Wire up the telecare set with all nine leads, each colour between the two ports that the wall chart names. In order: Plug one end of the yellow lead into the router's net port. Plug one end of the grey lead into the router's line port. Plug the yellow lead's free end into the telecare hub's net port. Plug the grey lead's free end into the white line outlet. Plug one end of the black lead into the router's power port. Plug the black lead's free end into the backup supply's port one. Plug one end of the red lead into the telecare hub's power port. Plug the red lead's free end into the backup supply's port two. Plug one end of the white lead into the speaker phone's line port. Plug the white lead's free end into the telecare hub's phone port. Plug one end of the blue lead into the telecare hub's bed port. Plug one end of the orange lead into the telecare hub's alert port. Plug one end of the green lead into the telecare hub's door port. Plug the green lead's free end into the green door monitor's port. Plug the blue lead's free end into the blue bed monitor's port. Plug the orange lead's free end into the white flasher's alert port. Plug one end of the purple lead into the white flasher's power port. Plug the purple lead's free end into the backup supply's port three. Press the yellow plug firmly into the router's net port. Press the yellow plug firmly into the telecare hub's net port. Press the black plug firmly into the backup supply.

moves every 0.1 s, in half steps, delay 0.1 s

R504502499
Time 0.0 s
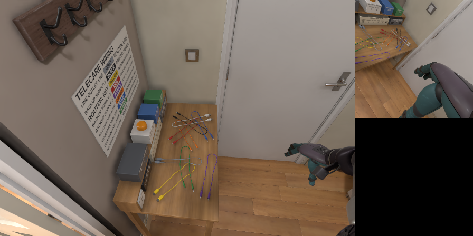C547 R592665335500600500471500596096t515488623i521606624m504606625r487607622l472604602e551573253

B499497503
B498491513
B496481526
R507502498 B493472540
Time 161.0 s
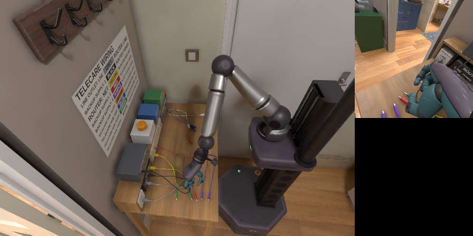C547 R502738351517593468412500452008t517530607i518564608m507543574r490540566l479539560e538628440

hold
hold
hold
R496518501497494497500
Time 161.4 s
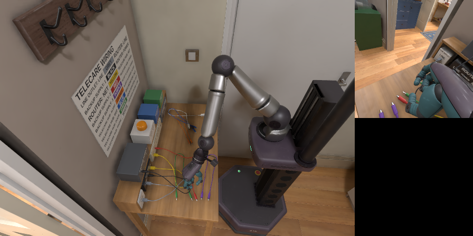C547 R502739352517594470412500453008t517530607i518564608m507543574r490540566l479539560e538627439

R489538503494484492500
R482568505490468479500
R477582506487458471500
R486582503487460471500
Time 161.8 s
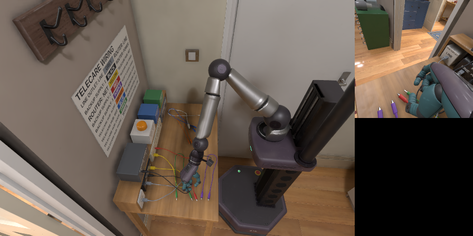C547 R500746352527591469418505443008t517530607i518564608m507543574r490540566l479539560e535632439

R494568500491470478500
R501542499
R503520500
hold
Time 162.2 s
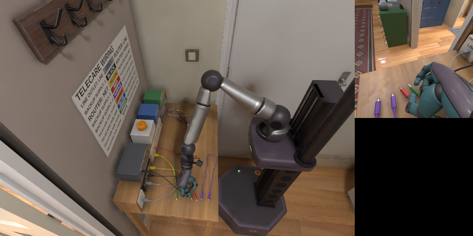C547 R499757352543585470429511430008t517530607i518564608m507543574r490540566l479539560e527642434

hold
hold
R510502490512498514500
R517506480523496525500
R521514478523496525500
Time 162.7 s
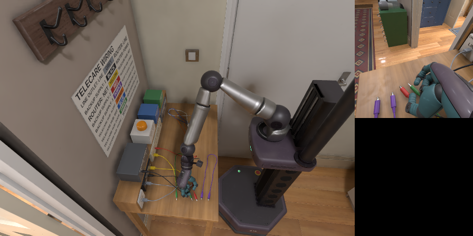C547 R499757352542586471429511430008t517530607i518564608m507543574r490540566l479539560e526642433

R517522486
R513530493
R514532494501498501500
R511526494
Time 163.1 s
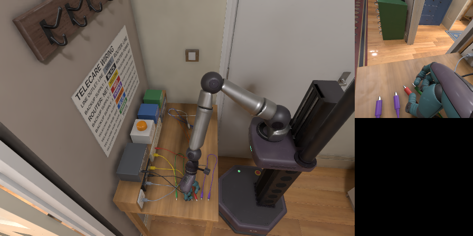C547 R501761349533593481429510430008t517530607i518564608m507543574r490540566l479539560e525641428

R510518496t500504500i500495500
hold
Ri500496501
Rt500499499i500500501
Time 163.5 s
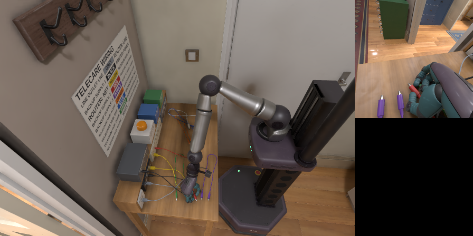C547 R503764348533593481430510429004t517533607i518561607m507543574r490540566l479539560e524644428

Rt500501498i500498499l500500499
Rt501505497i501495497m500500497r500500497l501500497
Rt501507497i501493497
Rm500500497r500500497l501501497
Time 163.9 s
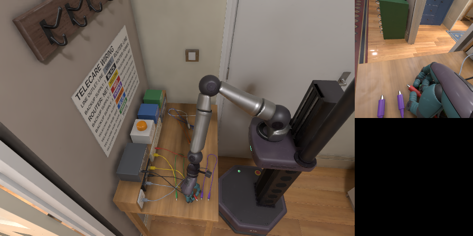C547 R503765348532593481430510429002t518534605i519558606m507543573r490540565l479539558e524644428

Rt500507497i501494498m500500497r500500497l501500497
Rm500500497l500500498
Rt500506498m500500497r500500497l500500498
Rt500507497m500500497l500500498
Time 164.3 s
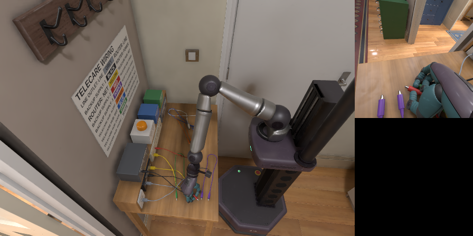C547 R503765348532593481430510429001t518535606i519557607m507543570r490540562l479539556e524644428

Rt500506498i501495498m500500497r500500497l501501498
Rt500507497i501494498m500500497l501501498
Rm500500497l500501498
Ri501493497m500500497r500501497
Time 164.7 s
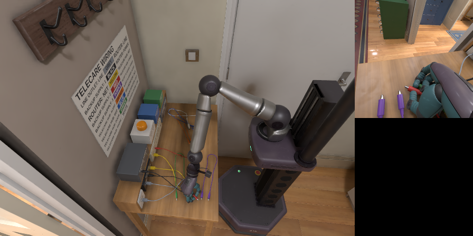C547 R503765348533593481430510429000t518535606i519557607m507543567r490540560l479540554e524644428

R500494503m500500497l500500498
R497478506t501505498i501495498
R492462509500510500500m500501498l500501498
R485450516499530501500m500501498r499501498
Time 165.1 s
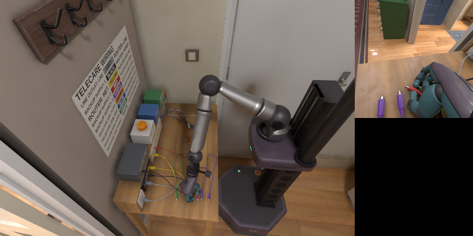C547 R502764348533593481430511429000t518535606i519557607m507543565r490541558l479540553e524643428

R479448522499552501500
R472448526496566501500
R471448527496572501500t500506497i501494498m500501499r500501499l500500499
R469448529496574501500t500505498i501496499e523488545
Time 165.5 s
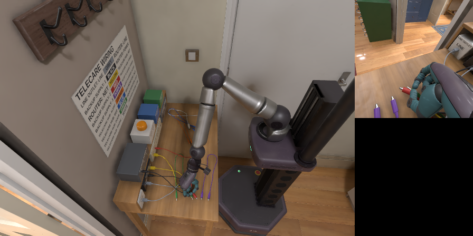C547 R499756351527593474415510448000t519539605i519553605m507544563r490542557l478541552e528637432

R506504497500490500500t499501502i500499502m499499511r500498510l501498508e496502493
Rt499501502r500498510
Rt499502502
R507506498t500501500m500500503
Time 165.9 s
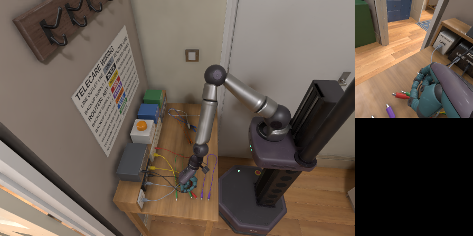C547 R497754352523592470410509458000t518540606i520552608m506543571r490540564l479539557e529637434

Rt501505497i501495497m500500499r500500499l500500499
Rt501508495i501492495m500500497r500500497l500500497
Rt502510494i502490494
Rt502511493i502490493m500500497r500500497l501500497
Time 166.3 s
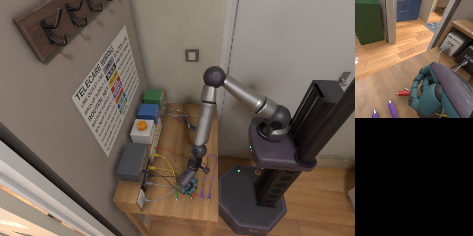C547 R498754351525592471412509454000t518541606i520551607m506543572r490540565l479539558e529637434

Rt502512493i502489493m500500497r500500497
Rm500500497l501501498
Rm500500497r500500497l500500498
Ri502489493m500500497l500500498
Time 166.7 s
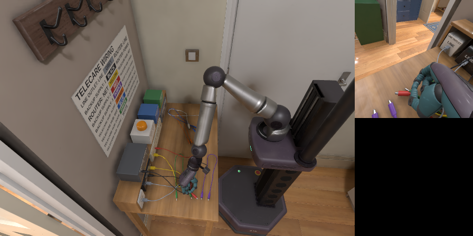C547 R498754351525592471412509453000t518541606i520551607m506544569r490540561l479540555e529637434

Rm500500497r500501497l500500498
Rm500500497l500501498
Rr500501498
Rm500501498r500501499l500501499
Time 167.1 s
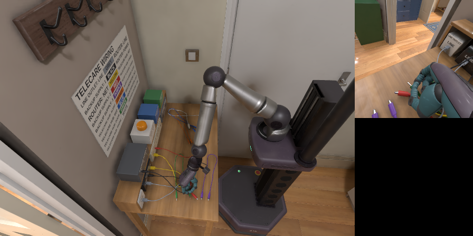C547 R498754351525592471412509453000t517541606i519551607m506544565r490541558l479540552e529637434

Rr500501499l500501499
Rm500501499r500501499
Rr499501499
Rr499501499
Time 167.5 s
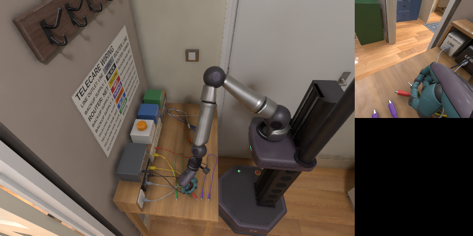C547 R498754351525592471412509453000t517541606i519551607m506545563r490542557l478541551e529637434

hold
Rr500501500
hold
hold
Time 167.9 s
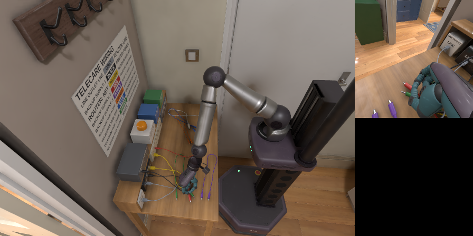C547 R498754351525592471412509453000t517541606i519551607m506545563r490542556l478542551e529637434

hold
hold
hold
hold
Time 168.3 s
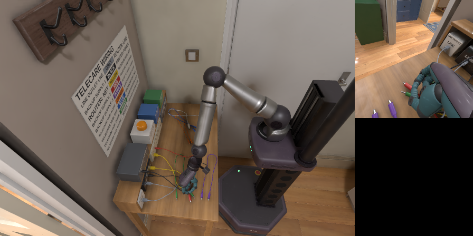C547 R498754351525592471412509453000t517541606i519551607m506545563r490543556l478542551e529637434

hold
hold
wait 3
R499500501500508503500t502511493i502490493
R497502500497520506500t501504496i501497497m500499503r500499502l501499502
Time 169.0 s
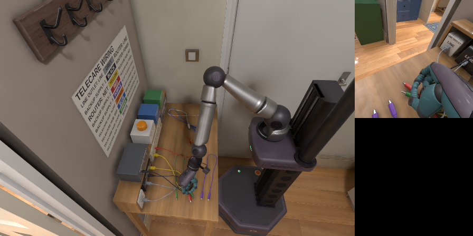C547 R498754351525592471412509454000t517541606i519551607m506545563r490543556l478542551e529637434

R493506499497534509500t500494500i499508500m500499507r500499504l501498505
R491508497496544513500t500489502i498513501m500498508r500498505l501498507
R490506499499544513500t500490501r500499504l500499506
R493504499497536511500m500499504
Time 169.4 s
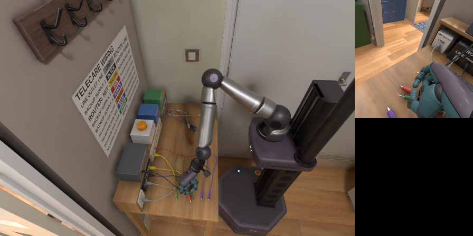C547 R496756351514593466404504471002t517534607i518560608m506543570r490541561l479539557e528643439

R494500500499522507500m500500502r500500502e492534511
Rt500499500m500500502r500500502l500500501
Rm500501502r500500502
Rr500500502
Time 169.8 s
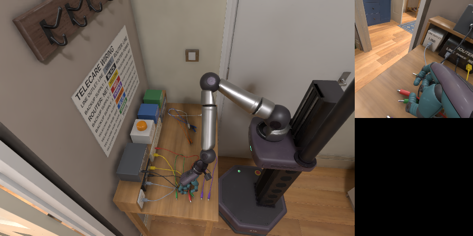C547 R495756351506593464401500484008t517530606i518564608m506542573r490541564l478539559e526650441

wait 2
R507514479500492500500r500499501
R509530459500486500500
R510542452500486500500
R508542460
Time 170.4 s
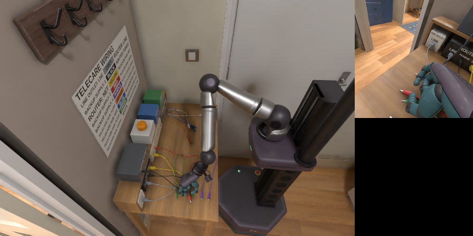C547 R495758348507593465402500480008t517530606i518564608m506543574r490540566l478539559e524652440

R507534476
R505522489
R501512504
R499504516
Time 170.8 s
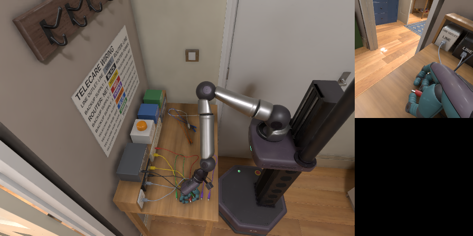C547 R496764342509593465403500477008t517530606i518564608m506543574r490540566l478539559e521659435

R498500523
R498500526
R499500524
R499500521
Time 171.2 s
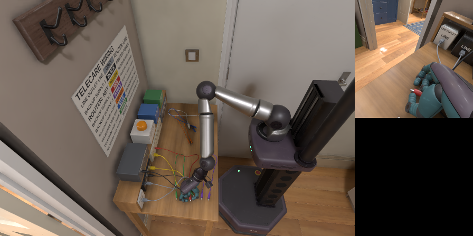C547 R495765345508593465403500477008t518530606i518564608m506543574r490540566l478539559e521659438

R499500516
hold
hold
hold
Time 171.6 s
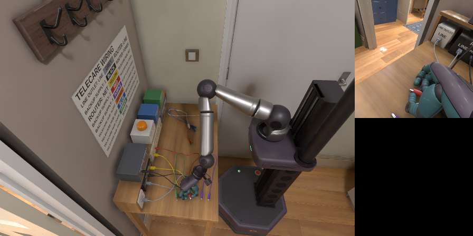C547 R495765348508593465403500477008t518530606i518564608m506543574r490540566l478539559e522659440

Rt499499500
hold
hold
hold
